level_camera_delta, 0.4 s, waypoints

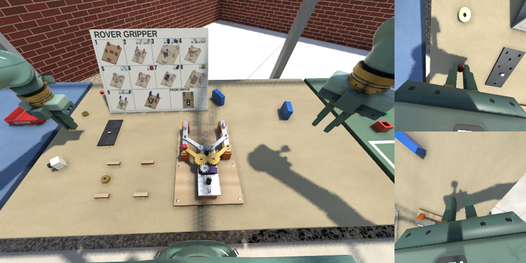R 333 281 248, 0 100 0, 67 0 -75, 19. L -459 387 335, 0 100 0, 100 0 3, 14. Base. Camera 432, 0 78 62, 100 0 0

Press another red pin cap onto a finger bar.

R500500500500500500500 L652468477500500500492 B500500500
